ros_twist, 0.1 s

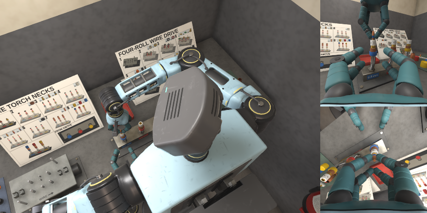R 372 115 177, 0 0 -100, 47 88 0, 4, tips 18 -8 131, 19 12 131, -19 5 130, -19 -6 130. L 290 151 120, 90 -38 22, -39 -92 0, 42, tips 19 29 131, 19 -30 132, -19 -29 131, -19 29 131. Base. Camera -88 165 1079, 45 -23 -86, -49 -87 -2

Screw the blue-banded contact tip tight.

right_twist: {linear: {x: -0.014, y: -0.013, z: -0.004}, angular: {x: 0.00, y: 0.00, z: -1.15}}
right_gripper: {position: 0.000}
right_thumb: {thumb_x: 0.000, thumb_y: 0.000, thumb_z: 0.000}
right_index: {index_x: 0.000, index_y: 0.000, index_z: 0.000}
right_middle: {middle_x: 0.000, middle_y: 0.000, middle_z: 0.000}
right_ring: {ring_x: 0.000, ring_y: 0.000, ring_z: 0.000}
left_twist: {linear: {x: 0.000, y: 0.000, z: 0.000}, angular: {x: 0.00, y: 0.00, z: 0.00}}
left_gripper: {position: 0.042}
left_thumb: {thumb_x: 0.000, thumb_y: 0.000, thumb_z: 0.000}
left_index: {index_x: 0.000, index_y: 0.000, index_z: 0.000}
left_middle: {middle_x: 0.000, middle_y: 0.000, middle_z: 0.000}
left_ring: {ring_x: 0.000, ring_y: 0.000, ring_z: 0.000}
cmd_vel: {linear: {x: 0.000, y: 0.000}, angular: {z: 0.00}}
